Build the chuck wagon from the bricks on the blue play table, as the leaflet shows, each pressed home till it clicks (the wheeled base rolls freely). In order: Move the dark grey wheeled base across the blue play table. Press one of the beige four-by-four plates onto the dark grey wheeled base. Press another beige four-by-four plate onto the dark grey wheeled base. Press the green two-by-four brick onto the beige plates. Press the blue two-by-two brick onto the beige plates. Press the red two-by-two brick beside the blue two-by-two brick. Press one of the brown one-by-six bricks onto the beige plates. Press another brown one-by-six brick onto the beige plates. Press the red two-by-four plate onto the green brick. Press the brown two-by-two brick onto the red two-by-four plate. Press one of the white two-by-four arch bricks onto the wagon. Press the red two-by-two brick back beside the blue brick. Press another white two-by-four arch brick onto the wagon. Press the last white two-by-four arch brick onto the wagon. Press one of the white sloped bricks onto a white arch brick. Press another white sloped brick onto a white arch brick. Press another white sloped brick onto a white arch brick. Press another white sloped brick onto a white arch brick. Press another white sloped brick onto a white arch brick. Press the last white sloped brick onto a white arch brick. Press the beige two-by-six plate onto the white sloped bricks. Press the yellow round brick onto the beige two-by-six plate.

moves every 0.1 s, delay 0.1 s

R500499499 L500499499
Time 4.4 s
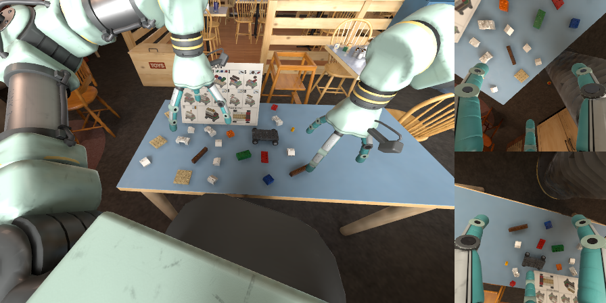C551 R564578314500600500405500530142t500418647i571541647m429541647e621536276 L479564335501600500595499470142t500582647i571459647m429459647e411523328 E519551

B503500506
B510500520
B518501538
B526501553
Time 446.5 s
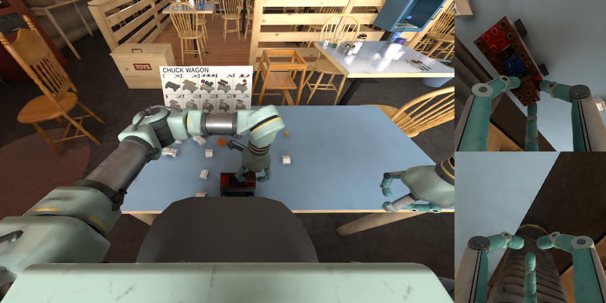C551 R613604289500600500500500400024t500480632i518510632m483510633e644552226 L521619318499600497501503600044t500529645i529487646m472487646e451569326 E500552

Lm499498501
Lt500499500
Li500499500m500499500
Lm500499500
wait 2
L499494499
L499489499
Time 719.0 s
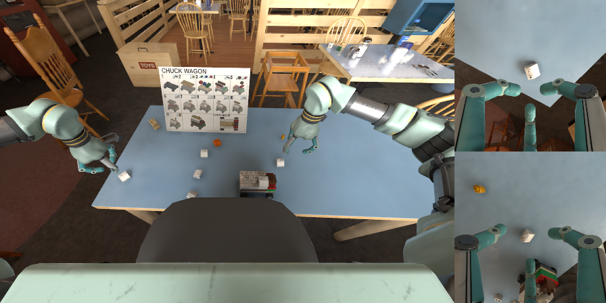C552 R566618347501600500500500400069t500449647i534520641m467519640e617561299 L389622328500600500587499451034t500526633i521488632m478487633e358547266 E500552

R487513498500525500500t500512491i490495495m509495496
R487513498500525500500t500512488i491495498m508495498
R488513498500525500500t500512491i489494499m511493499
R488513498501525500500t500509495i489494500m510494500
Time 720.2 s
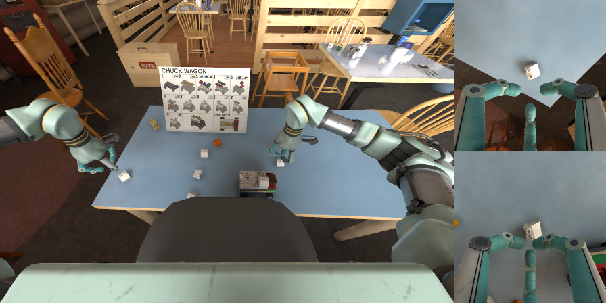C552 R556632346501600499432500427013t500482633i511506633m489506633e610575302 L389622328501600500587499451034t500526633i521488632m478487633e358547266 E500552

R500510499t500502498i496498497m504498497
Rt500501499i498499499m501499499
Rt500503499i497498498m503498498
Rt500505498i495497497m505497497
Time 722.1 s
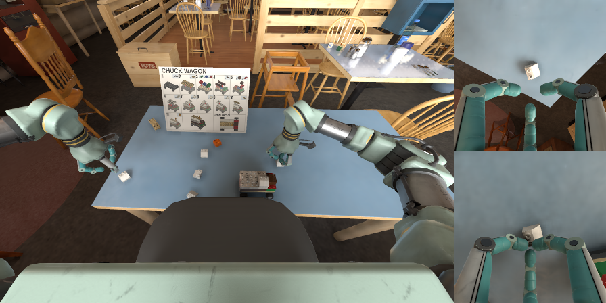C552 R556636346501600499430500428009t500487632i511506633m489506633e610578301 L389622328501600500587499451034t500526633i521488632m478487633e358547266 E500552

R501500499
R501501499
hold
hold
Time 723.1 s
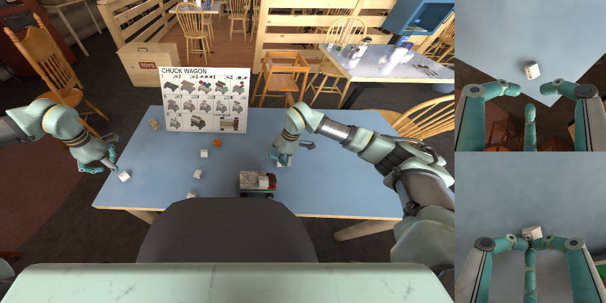C552 R556637346501600499430500428009t500487632i511506633m489506633e610579301 L389622328501600500587499451034t500526633i521488632m478487633e358547266 E500552

hold
R501500499
R501500499
hold
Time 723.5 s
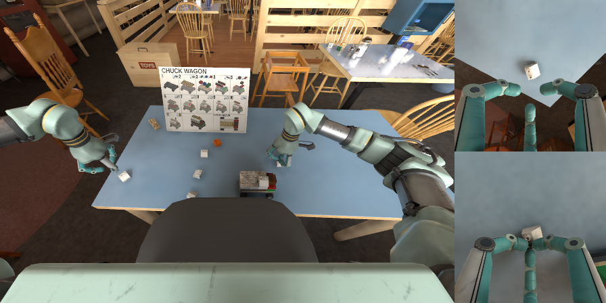C552 R556638346501600499430500428009t500487632i511506633m489506633e610579301 L389622328501600500587499451034t500526633i521488632m478487633e358547266 E500552

R501500499
R501500499
R501501499
hold
R501501499
R501499499
hold
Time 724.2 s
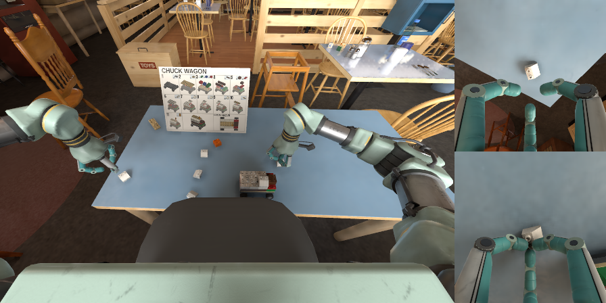C552 R556638346501600499430500428009t500487632i511506632m489506632e610579301 L389622328501600500587499451034t500526633i521488632m478487633e358547266 E500552

Ri501500500
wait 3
Rt500501500i499499500m501500500
Rt500505500i496498500m504498500
hold
R500498499t500505500i496498500m502499500
Rt500502498i496498497m503498497
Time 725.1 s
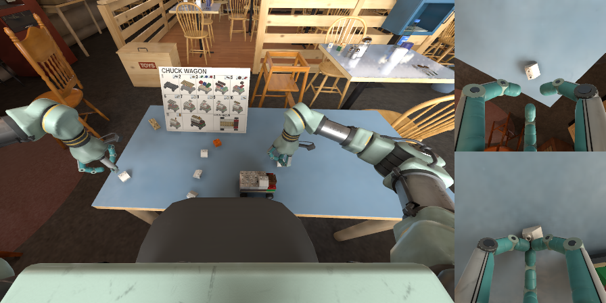C552 R556638346501600499430500428005t500490633i509505633m491506633e610579301 L389622328501600500587499451034t500526633i521488632m478487633e358547266 E500552

Rt500502497i495497496m505497496
R500500499t500502497
Ri495498496
Rt500504498m506497496
Rt500504497i494497495
Ri493497495m507497495
Rt500505496i492496494m508496494 Le501505502
R501498499
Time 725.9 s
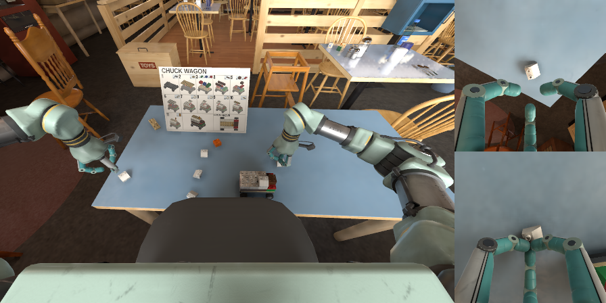C552 R556638346501600499430500428004t500490632i509505633m491505632e610579301 L389622328501600500587499451034t500526633i521488632m478487633e358547266 E500552

R501495499t500506496i491495493m509495493
R501492499
R501491499t500507495i489495492m511495492
R501491499
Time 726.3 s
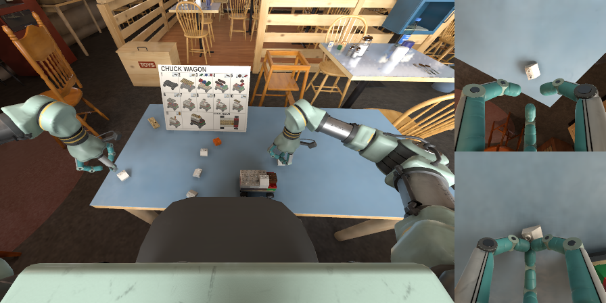C552 R558632345501600499431500428004t500490632i509505632m491505632e612574300 L390617325501600500588499452034t500526633i521488632m478487633e360543263 E500552

R501491499t500508494i488494490m512494491
R501492499
hold
hold
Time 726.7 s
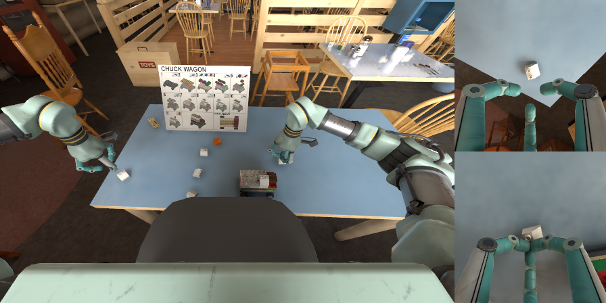C552 R558630345501600499431500428004t500491632i509505632m491505632e612573301 L390617325501600500588499452034t500526633i521488632m478487633e360543263 E500552

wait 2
R501497500
R500496500
R500493499
R500490499
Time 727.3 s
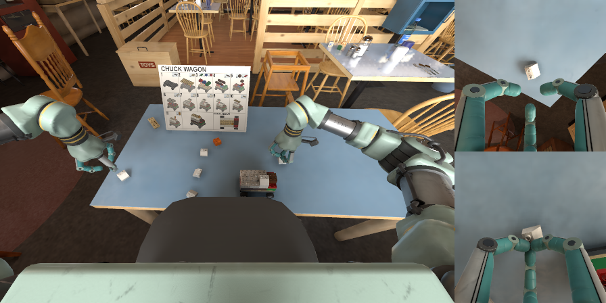C552 R558629345501600499431500428004t500491632i509505632m491505632e612573301 L390617325501600500588499452034t500526633i521488632m478487633e360543263 E500552

R500487499500496500500
R501486499500491500500
R501485499500484500500
R501485499500480500500
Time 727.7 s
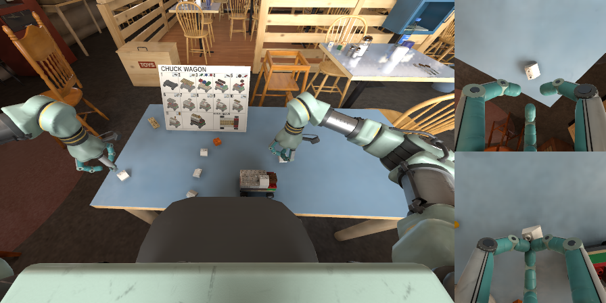C552 R558626345501600499433500426004t500491632i509505632m491505632e613570301 L390617325500600500588499452034t500526633i521488632m478487633e360543263 E500552

R501485499500477501500
R501485499500476501500
R501484499500476500500
R500484499500476500500
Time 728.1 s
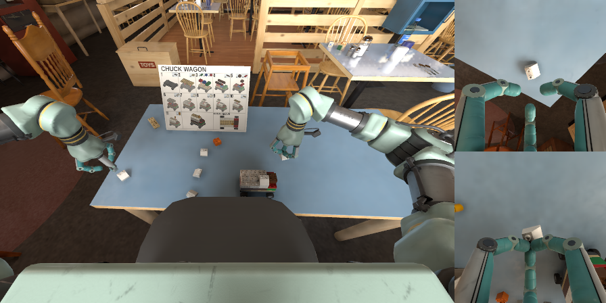C552 R558622345500600499452499412004t500491632i509505632m491505632e613566302 L390617325501600500588499452034t500526633i521488632m478487633e360543263 E500552

R500484499500476500500
R500485499500476500500
R501485499500476500500
R501485499500476500500
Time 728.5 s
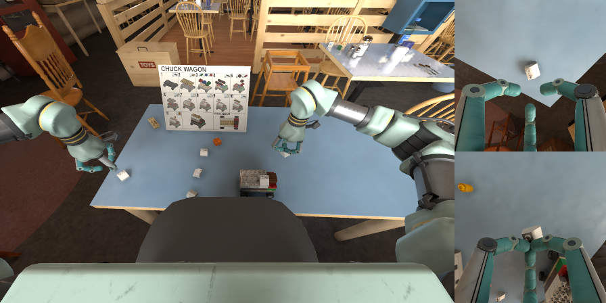C552 R558617345501600499476500403004t500491632i509505632m491505632e614561303 L390617325501600500588499452034t500526633i521488632m478487633e360543263 E500552

R500485498500476501500
R499485497500475501500
R498486496500475500500
R497486495500475500500
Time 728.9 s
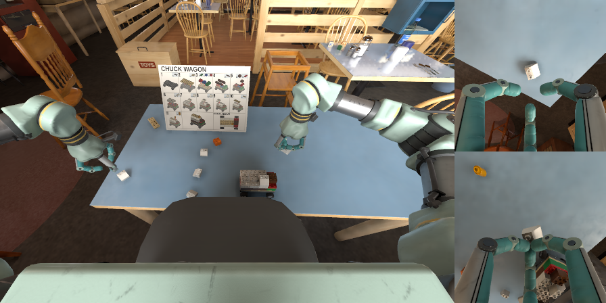C552 R558613345500600499502499400004t500491632i509505632m491505632e614557303 L390617325500600500588499452034t500526633i521488632m478487633e360543263 E500552

R495487494500476500500
R494488493500476500500
R493491492500476500500
R493493490500476500500
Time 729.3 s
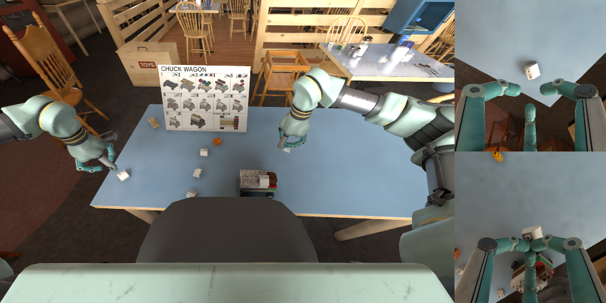C552 R556609343501600500529499404004t500491632i509505632m491505632e614553303 L390617325501600500588499452034t500526633i521488632m478487633e360543263 E500552

R492495489500476501500
R492497488500476501500
R492497488500476501500
R492498488500476500500
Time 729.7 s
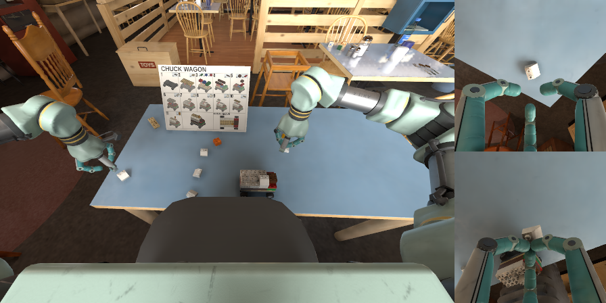C552 R554607340500600500553500415004t500491632i509505632m491505632e614551304 L390617325501600500588499452034t500526633i521488632m478487633e360543263 E500552

R491498488500475500500
R491499488500475500500
R491499489500476500500
R492499489500476500500
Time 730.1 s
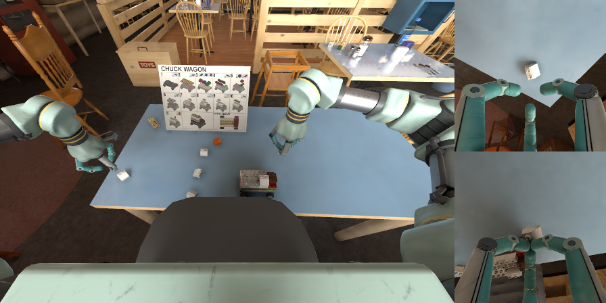C552 R551607337500600500573500432004t500491632i509505632m491505632e613549304 L390617325501600500588499452034t500526633i521488632m478487633e360543263 E500552

R492498489500476500500
R491498489500476501500
R491499489500476501500
R491499489500476501500
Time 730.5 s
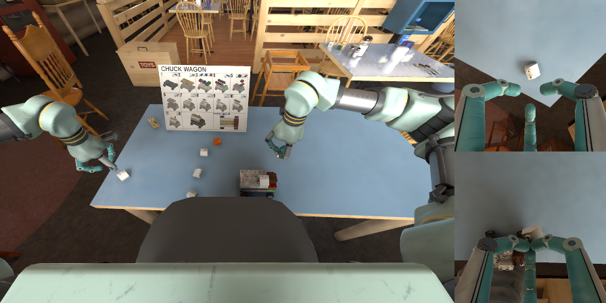C552 R548607334500600500588500453004t500491632i509505632m491505632e612548305 L390617325501600500588499452034t500526633i521488632m478487633e360543263 E500552

R491499488500475500500
R491498488500475500500
R492498488500476500500
R492498488500476500500
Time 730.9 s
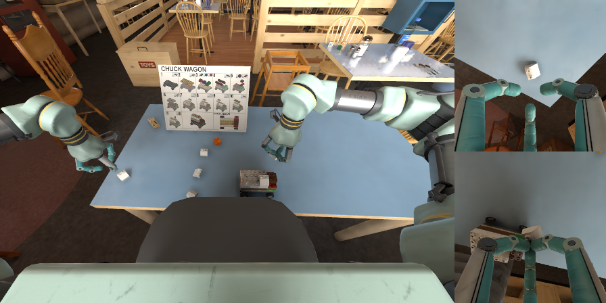C552 R545607331500600500598500478004t500491632i509505632m491505632e611546306 L390617325501600500588499452034t500526633i521488632m478487633e360543263 E500552

R492499488500476500500
R491499488500476501500
R491499488500476501500
R491499488500476500500
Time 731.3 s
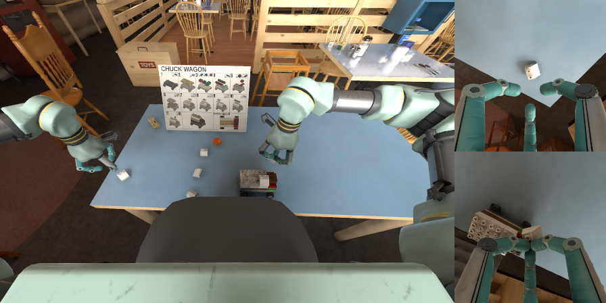C552 R542607327500600500600500504004t500491632i509505632m491505632e609545307 L390617325501600500588499452034t500526633i521488632m478487633e360543263 E500552

R492499488500476500500
R492499488500475500500i487494489
R492499489500476500500
R492500489500476500500
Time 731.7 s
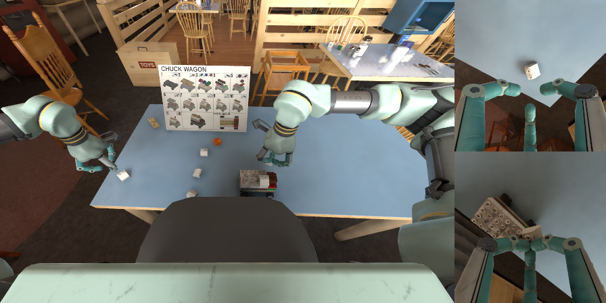C552 R539607324500600500595500530004t500491632i509505632m491505632e608543309 L390617325501600500588499452034t500526633i521488632m478487633e360543263 E500552

R491500489500476500500
R491501489500476501500
R492502489500476501500
R492503489500478500500
